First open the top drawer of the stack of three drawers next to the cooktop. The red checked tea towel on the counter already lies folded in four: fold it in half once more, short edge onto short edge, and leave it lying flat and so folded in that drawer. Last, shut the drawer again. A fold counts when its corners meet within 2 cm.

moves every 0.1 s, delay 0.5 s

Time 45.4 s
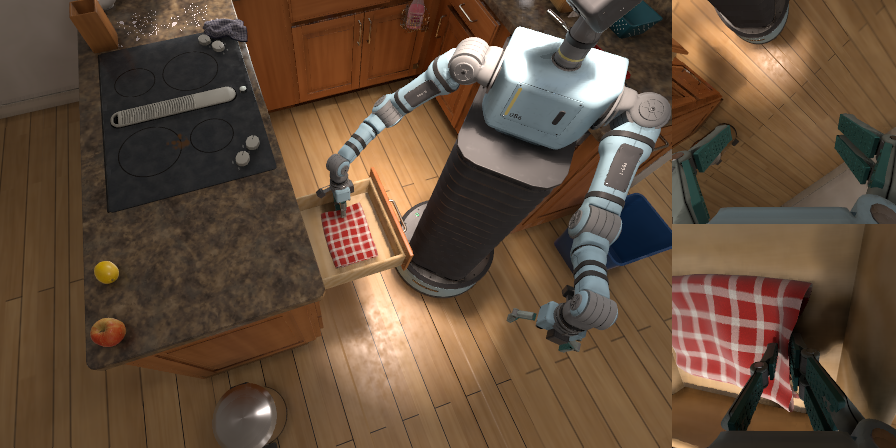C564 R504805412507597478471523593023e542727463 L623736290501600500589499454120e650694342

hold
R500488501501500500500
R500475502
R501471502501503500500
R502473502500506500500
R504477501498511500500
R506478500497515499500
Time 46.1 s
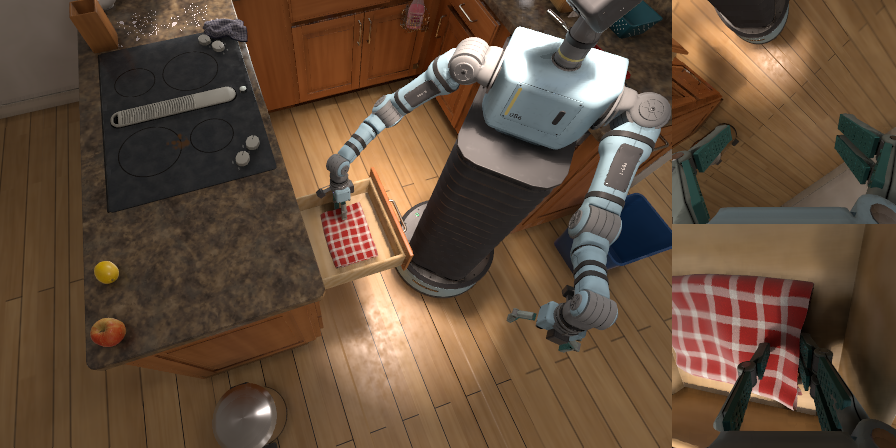C564 R504804412507597479471522593037e542728463 L623736290501600500589499454120e650694342

R507478499496517499500
R508478498496518498500
R508479498496518498500
R507479497496517499500
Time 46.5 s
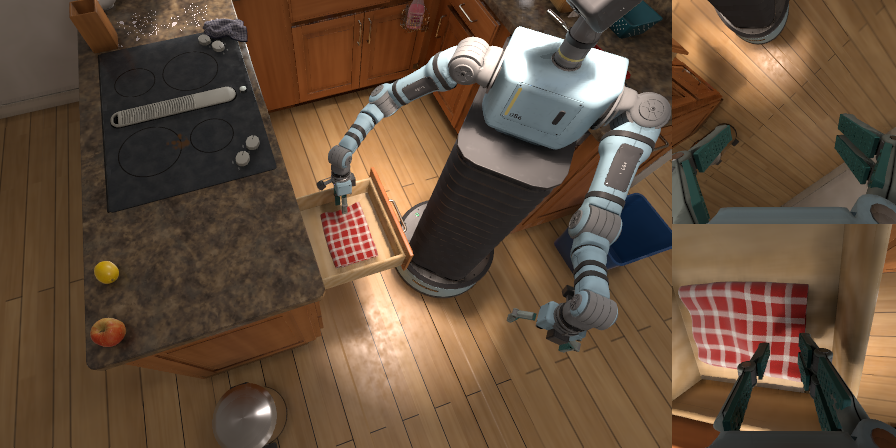C564 R505792412504598479476521595037e539723470 L623736290501600500589499454120e650694342

R507482498497514499500
R506486499497512499500
R504492499498507499500
R501497499
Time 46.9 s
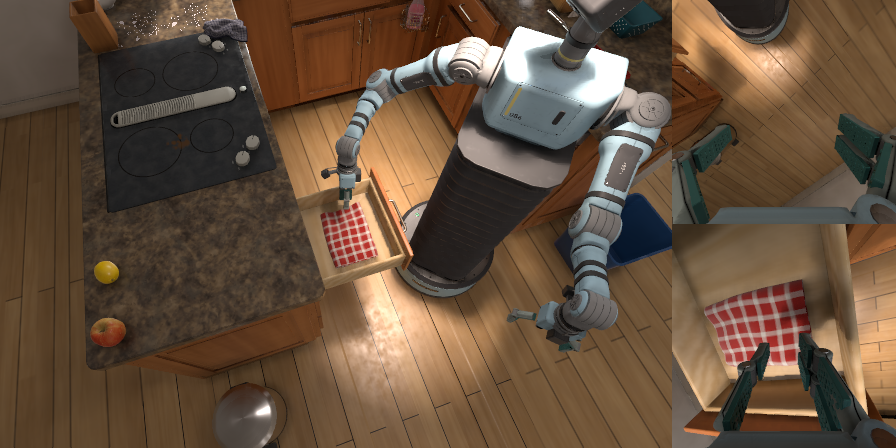C564 R508783412498596473501527596037e537717479 L623736290501600500589499454120e650694342

hold
hold
R497501497501505498524
R493502493501511495500
